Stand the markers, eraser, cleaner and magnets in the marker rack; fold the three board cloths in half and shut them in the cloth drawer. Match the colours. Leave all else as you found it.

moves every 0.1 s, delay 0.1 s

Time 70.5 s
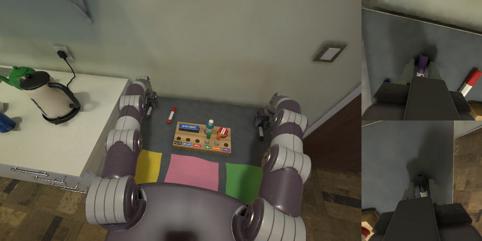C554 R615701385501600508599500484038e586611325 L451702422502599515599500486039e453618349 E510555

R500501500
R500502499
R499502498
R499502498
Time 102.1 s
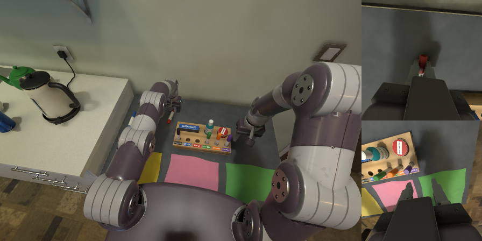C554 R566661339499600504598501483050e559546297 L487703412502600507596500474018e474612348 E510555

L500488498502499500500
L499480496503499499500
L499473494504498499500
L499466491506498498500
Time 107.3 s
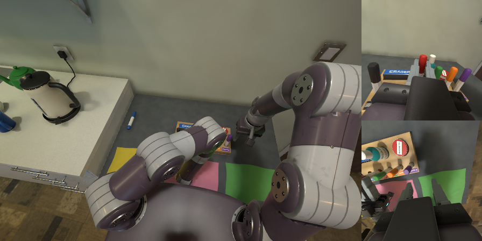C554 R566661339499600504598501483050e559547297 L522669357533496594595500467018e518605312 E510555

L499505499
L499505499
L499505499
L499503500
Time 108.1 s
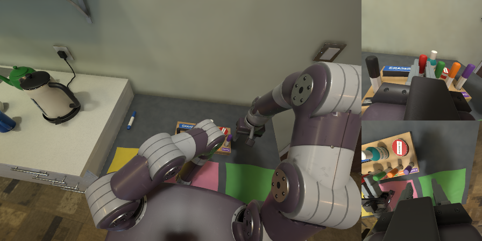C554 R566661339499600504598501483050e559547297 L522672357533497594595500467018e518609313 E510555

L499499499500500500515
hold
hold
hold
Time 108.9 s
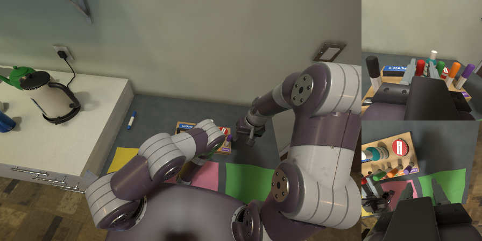C554 R566661339499600504598501483050e559547297 L522672357533497594595500467033e518609313 E510555

L498486498
L497476497499500500500
L496470497498500501500
L493469500497501501500
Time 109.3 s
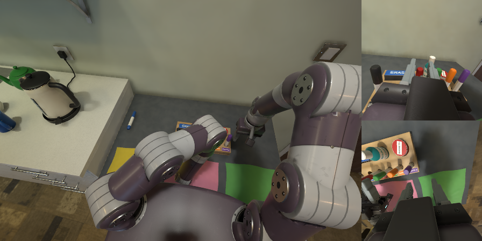C554 R566661339499600504598501483050e559547297 L521665356533498594594500467033e518603312 E510555

L487471506495502502500
L479475513491503503500
L473480517489504504500
L470484518487505505500
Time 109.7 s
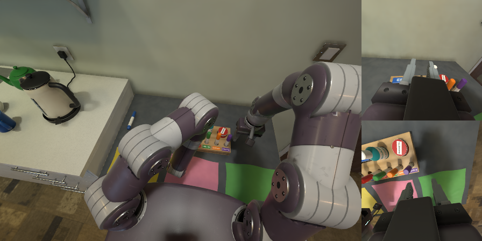C554 R566661339499600504598501483050e558547298 L515654360536510593593500464033e509585317 E510555

L469487518486504506500
L470491518486502506500
L472497518486498506500
Re500500501 L474501519486495506500e467468487
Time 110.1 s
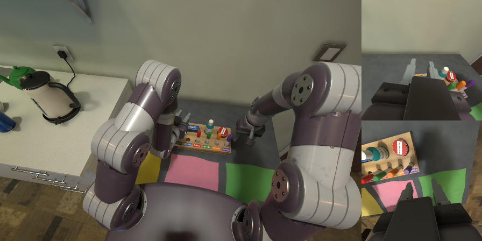C554 R566661339499600504598501483050e559547297 L503650368538531587592499460033e486565324 E510555

L474503518485493506500
L474503517485492506500
L473503516485491505500
L472504514485491504500
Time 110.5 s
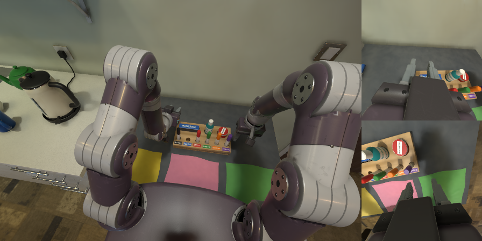C554 R566660339499600504598501483050e559546298 L491651376526552582595500469033e474554320 E510555

L471505512485491504500
L470505511485492504500
L471506511485492504505
L471508513484492503500
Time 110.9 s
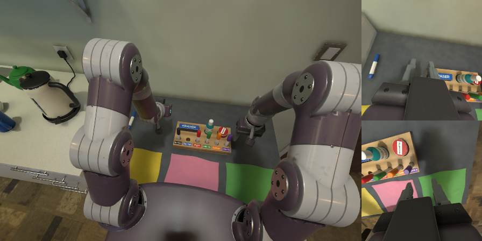C554 R566661339499600504598501483050e559546297 L479653382514569571598499481033e467549317 E510555

L472512514484492503500
L471515514484492502500
L472516514485492502500
L471516512485493501500
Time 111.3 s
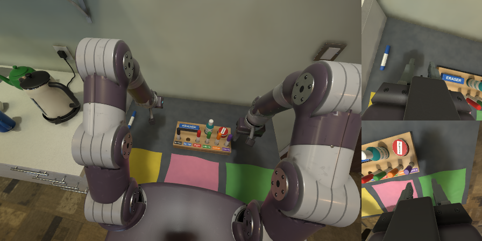C554 R566661339499600504598501483050e559546297 L467659388504584553600499493038e462550321 E510555

L470516511484493501505
L467515510484492500500
L465516509485493500500
L468518509486496500500
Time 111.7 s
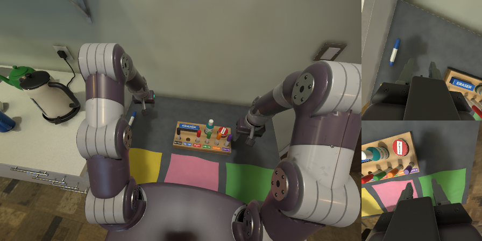C554 R566661339499600504598501483050e559546297 L454666393500595533600499504043e457557329 E510555

L468521510487500500500
L467524510488504500500
L466528509489507501505
L466529508490509501500
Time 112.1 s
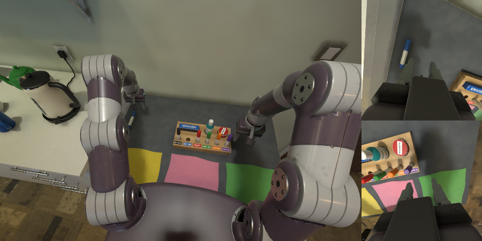C554 R566660339499600504598501483050e559546297 L440676398501599513600499502043e448570338 E510555

L469529507492509501500
L475528506494508501497
L483526504496506501500
L491522503499504501500
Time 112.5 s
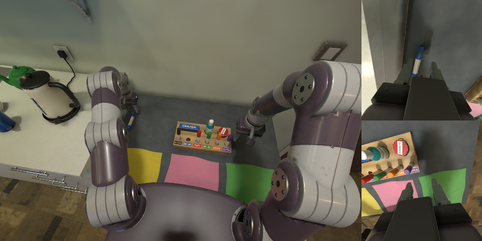C554 R566660339499600504598501483050e559546297 L428689400501600501599499490044e441588345 E510555

L496518501500503501500
L498512500
L500507500
hold
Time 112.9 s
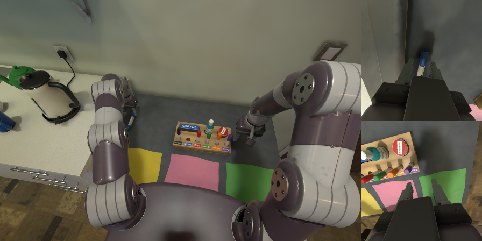C554 R566660339499600504598501483050e559546297 L425696401500600499599500486045e439598346 E510555

hold
hold
hold
hold
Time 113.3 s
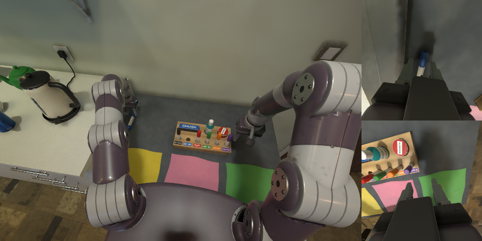C554 R566660339500600504598501483050e559546297 L426696402500600500599500486045e439599346 E510555

hold
hold
L501499499501500500503
L501501499
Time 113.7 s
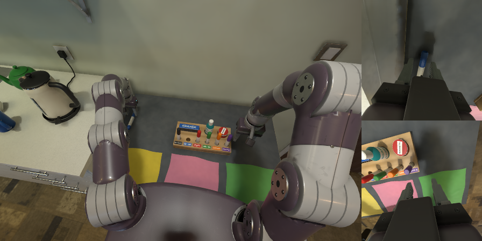C554 R566660339500600504598501483050e559546297 L426696402500600500599500486045e439599346 E510555

L501502499500500500493
L502504500
L502505500
L501505500
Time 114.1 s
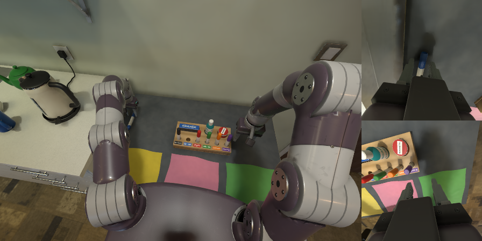C554 R566660339500600504598501483050e559546297 L426698402500600500599500486041e439600347 E510555

L501504500501501500500
L501504500
L501503499500500500503
L501503499500500500500
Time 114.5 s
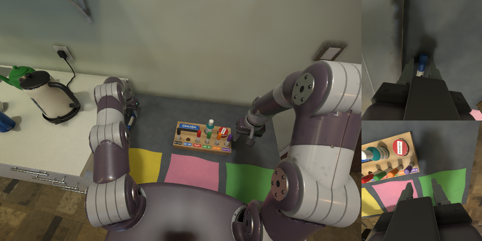C554 R566660339500600504598501483050e559546297 L426701402500600500599500485042e439602347 E510555

L501503499500500500494
L500503499
L500502499
L501502499
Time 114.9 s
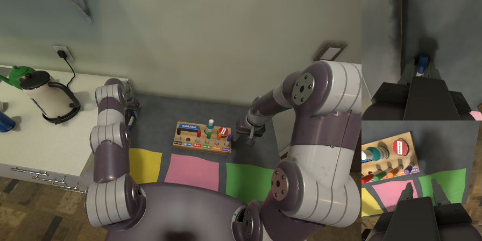C554 R566660339499600504598501483050e559546297 L426702402500600500599500485038e439604347 E510555

L501502499
L500499499
L500499499
hold
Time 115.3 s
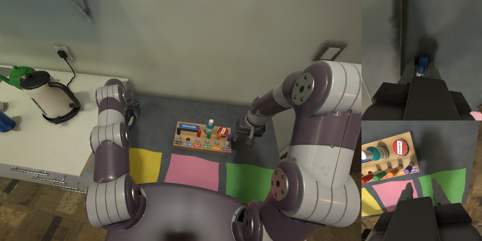C554 R566661339499600504598501483050e559546297 L426702402500600500599500485038e439604347 E510555

hold
hold
hold
L501499499500500500463
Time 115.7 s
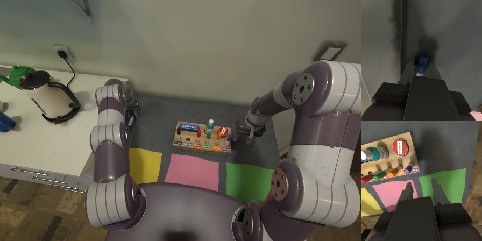C554 R566660339499600504598501483050e559546297 L426702402500600500599500485038e439604347 E510555

hold
hold
L500499499
hold
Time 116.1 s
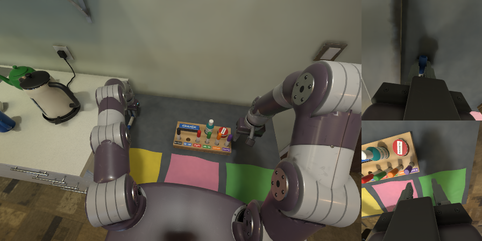C554 R566660339499600504598501483050e559546297 L427702402500600500599500486018e439604347 E510555

L500499499501500500500
hold
hold
hold
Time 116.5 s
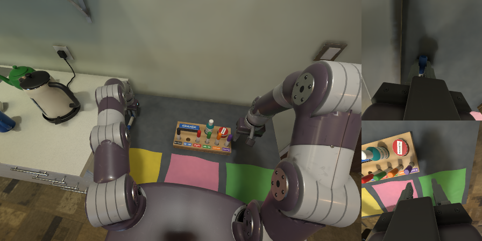C554 R566660339499600504598501483050e559546297 L426702402500600500599500486018e439604347 E510555

hold
L501495498501498500500
L501489497502496500500
L502479496503492500500
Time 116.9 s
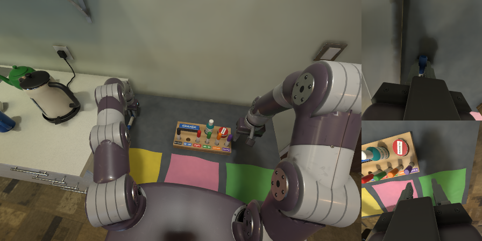C554 R566660339500600504598501483050e559546297 L427701402500600501599500488018e439603347 E510555

L502472495504488500500
L505468493507488499500
L508465492509490499500
L512464492512493500500
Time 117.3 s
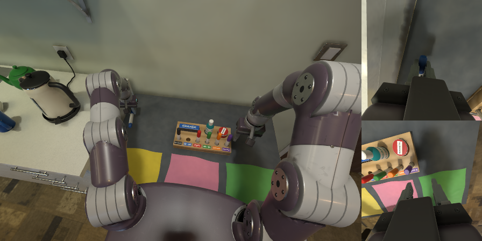C554 R566660339500600503598501483050e559546297 L428690400500599511600500503018e440588344 E510555

L514464493514494501500
L514463492515495502500
L514464491515495501500
L516467491515497501500
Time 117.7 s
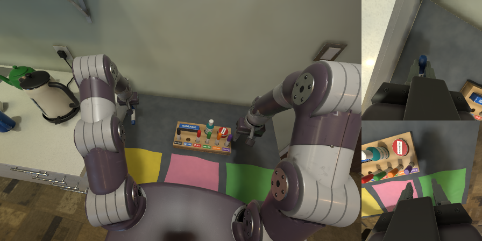C554 R566660339500600503598501483050e559546297 L433675397496595531599500512018e444569336 E510555

L517471492515499502500
L514478494512500502500
L512486496509502501500
L512490497507503500500
